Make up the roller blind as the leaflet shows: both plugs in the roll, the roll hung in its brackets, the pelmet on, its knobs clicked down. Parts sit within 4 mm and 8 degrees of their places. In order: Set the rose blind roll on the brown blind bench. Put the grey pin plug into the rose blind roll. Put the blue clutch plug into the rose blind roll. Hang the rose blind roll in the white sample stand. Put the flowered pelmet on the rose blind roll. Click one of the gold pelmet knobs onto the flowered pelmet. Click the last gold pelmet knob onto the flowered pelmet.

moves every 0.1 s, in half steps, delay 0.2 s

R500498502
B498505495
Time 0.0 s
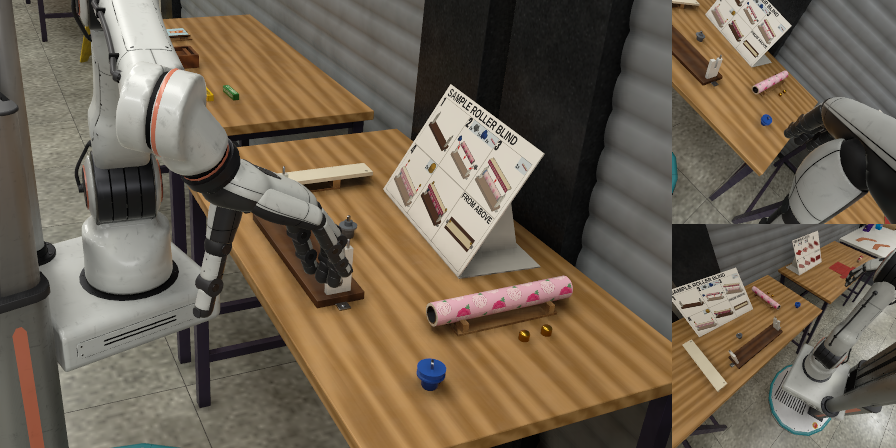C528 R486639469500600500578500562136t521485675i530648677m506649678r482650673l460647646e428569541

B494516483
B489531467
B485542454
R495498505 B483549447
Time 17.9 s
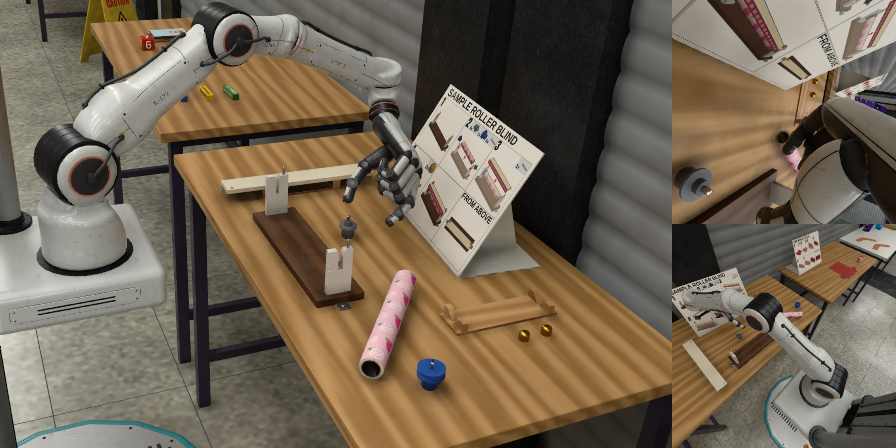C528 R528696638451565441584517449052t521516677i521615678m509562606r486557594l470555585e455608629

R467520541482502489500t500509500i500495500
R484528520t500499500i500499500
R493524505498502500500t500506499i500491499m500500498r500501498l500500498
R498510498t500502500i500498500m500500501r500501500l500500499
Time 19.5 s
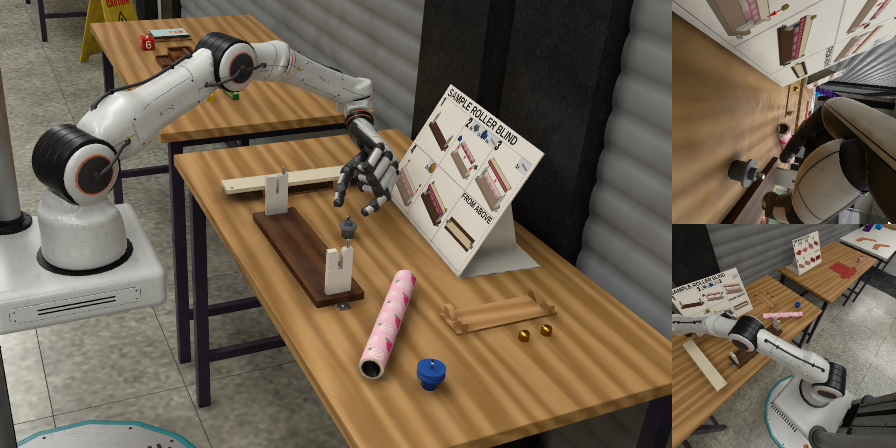C528 R521703652457557431584497445028t521532676i522601678m509562605r486557594l469555585e453624643

R497536496
R500518498
hold
hold
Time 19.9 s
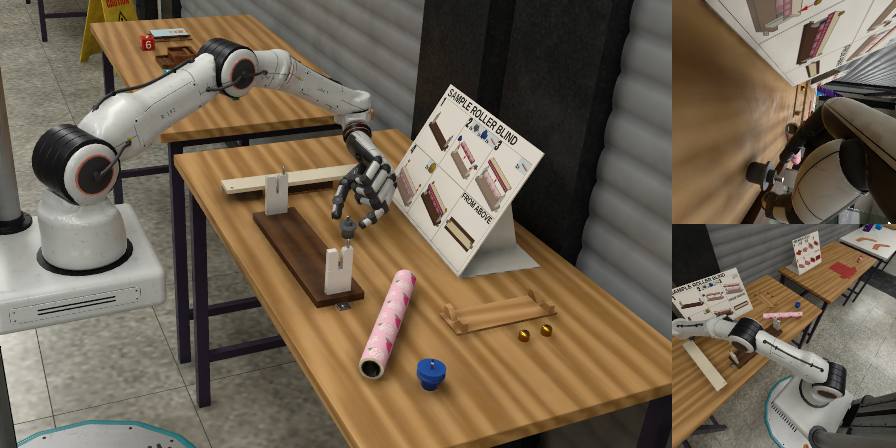C528 R520710652456557431584497445028t522532676i522601678m509562605r486557594l469555585e454628643

hold
Rt500503500i500498500
Rt500505500i500496500
R499498496500502500500t500505500
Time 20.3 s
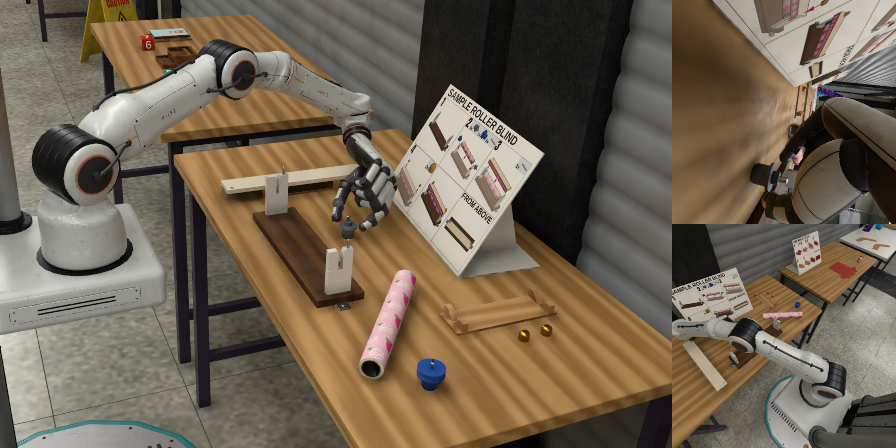C528 R520711652457557431584497445028t522532676i522601678m509562605r486557594l469555585e454628644

Rt500504500i500496500
Rt500503500i500496500
R498498498t500503500
Rt500503500i500496500
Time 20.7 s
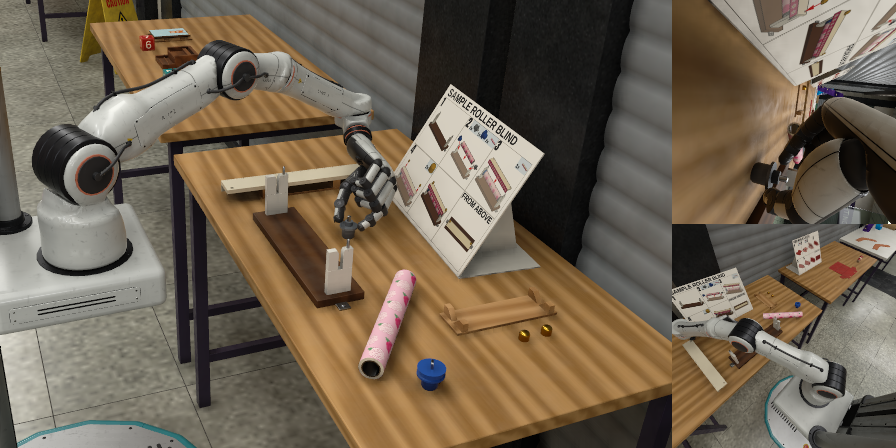C528 R520711652456557431583497444020t522538676i522597678m509562605r486557594l469555585e454628643

Rt500504500i500496500
Rt500504500i500496500
Rt500504500i500496500
Rt500499500i500495500
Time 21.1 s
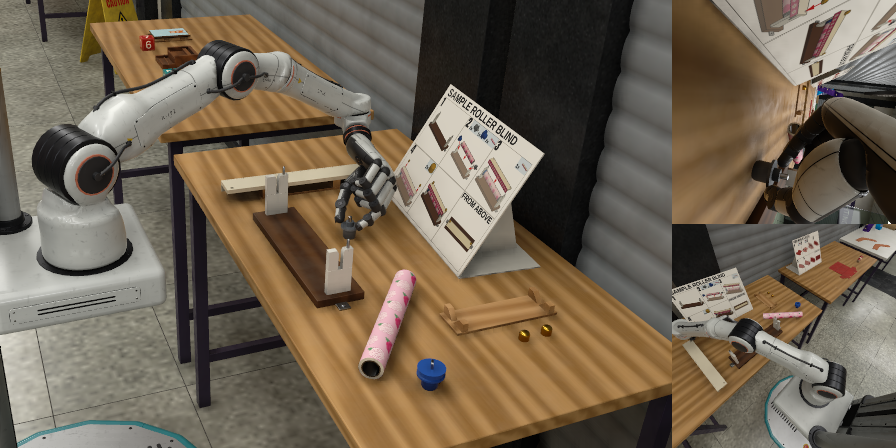C528 R520711652456557431583497445014t522542676i522592678m509562605r486557594l469555585e454628644

Ri500495500
Ri500495500
Ri500494500
Ri501494500
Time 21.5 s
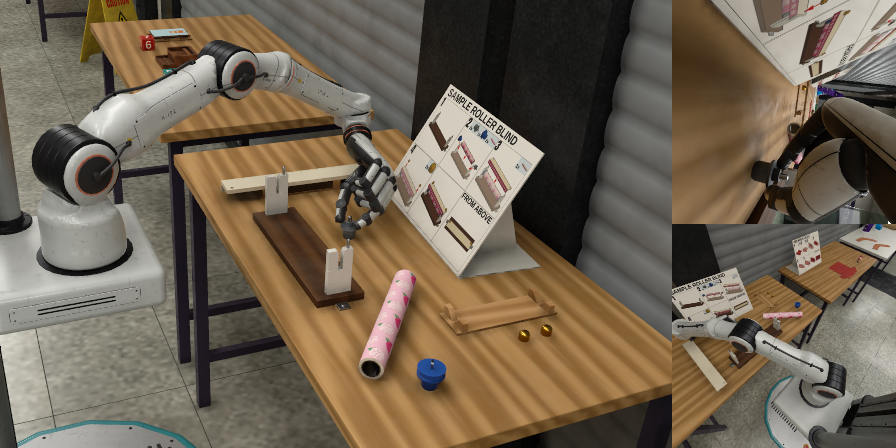C528 R520711652456557431583497445012t521542677i522588678m509562605r486557594l469555585e454628644

Ri501493500
Ri501493500
R498498498i501492499
Rt501504499i501494498r500500499l501500499
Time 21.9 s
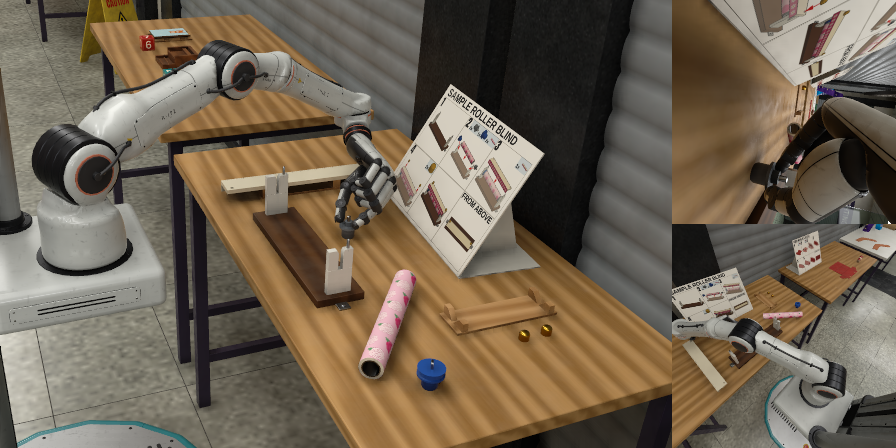C528 R520711652456557431583497445010t521540677i522582679m509562605r486557594l469555585e454628644

Rt501511498i502490496m500500497r500500497l501501497
Rt501516496i502486494m500499495r500500496l501501496
Rt502517496i503485494r500500496l501501496
Rt502514497i502487496m500500495r500500496l501501496
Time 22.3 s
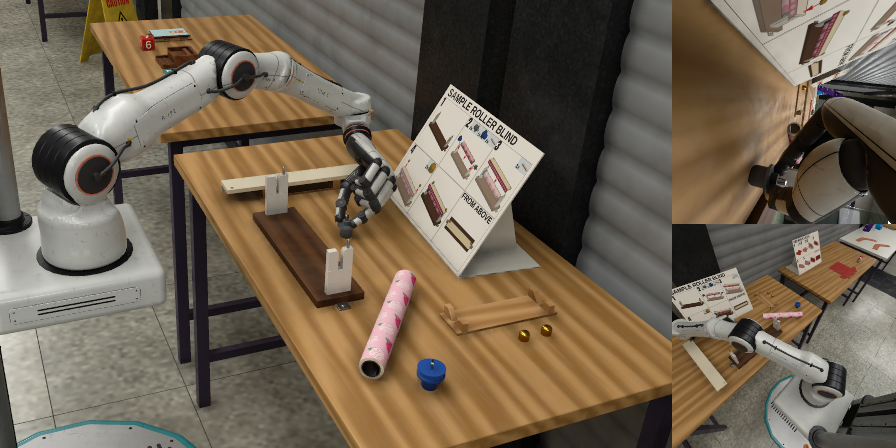C528 R520711652456557431583497445005t521542676i523577678m509562603r486557592l470556583e454628644

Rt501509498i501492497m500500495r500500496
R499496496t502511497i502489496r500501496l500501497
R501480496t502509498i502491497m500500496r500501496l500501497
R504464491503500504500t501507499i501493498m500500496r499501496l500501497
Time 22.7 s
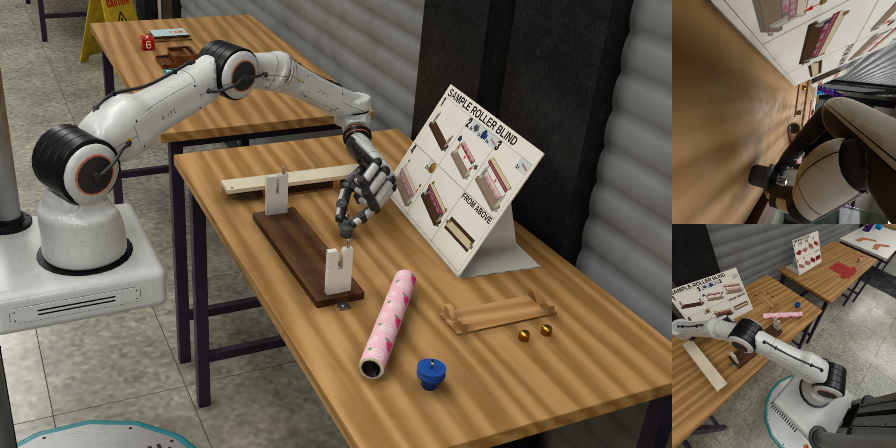C528 R520711652456557431583497445005t521543676i523577678m509561597r486557587l470557578e454628644

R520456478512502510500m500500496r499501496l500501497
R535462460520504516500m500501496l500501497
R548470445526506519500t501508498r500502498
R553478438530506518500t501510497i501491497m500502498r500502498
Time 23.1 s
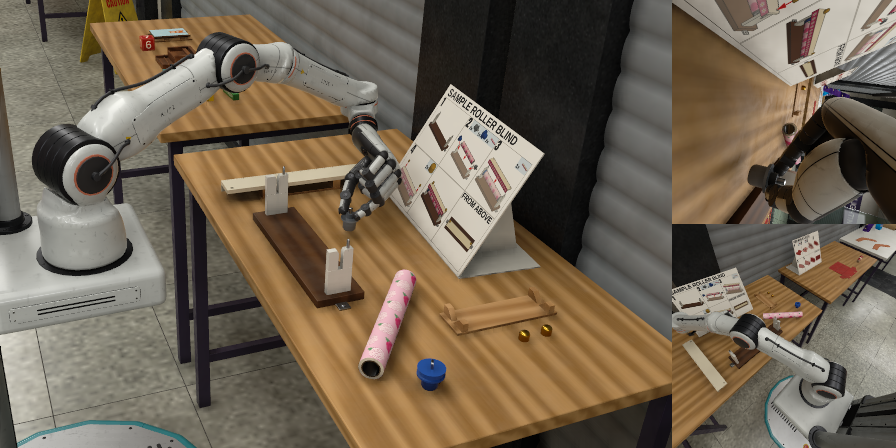C528 R523704649453559434583504444005t521542677i523577678m509561592r486558582l469559574e454624641

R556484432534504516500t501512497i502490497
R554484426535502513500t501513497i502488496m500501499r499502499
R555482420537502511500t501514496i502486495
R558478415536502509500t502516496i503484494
